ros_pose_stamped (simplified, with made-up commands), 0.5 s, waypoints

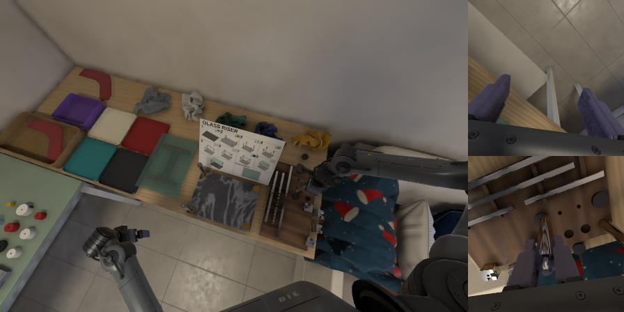R 284 -387 186, 0 0 -100, 72 -69 0, 24. L 305 395 162, 0 0 -100, 0 100 0, 94. Base. Head -17 68. Camera 215 -17 985, 36 -11 -92, -30 -96 0
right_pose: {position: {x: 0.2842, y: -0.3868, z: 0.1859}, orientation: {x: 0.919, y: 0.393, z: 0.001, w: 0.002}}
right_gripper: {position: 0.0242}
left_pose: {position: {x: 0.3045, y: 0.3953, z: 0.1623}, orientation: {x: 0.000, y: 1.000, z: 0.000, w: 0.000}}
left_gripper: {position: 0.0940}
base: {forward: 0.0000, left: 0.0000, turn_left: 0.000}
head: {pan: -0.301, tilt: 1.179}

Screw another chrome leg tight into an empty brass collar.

right_pose: {position: {x: 0.2490, y: -0.2478, z: 0.1913}, orientation: {x: 0.624, y: 0.781, z: -0.001, w: 0.000}}
right_gripper: {position: 0.0132}
left_pose: {position: {x: 0.3044, y: 0.3951, z: 0.1624}, orientation: {x: 0.000, y: 1.000, z: 0.000, w: 0.000}}
base: {forward: -0.0001, left: 0.0000, turn_left: 0.000}
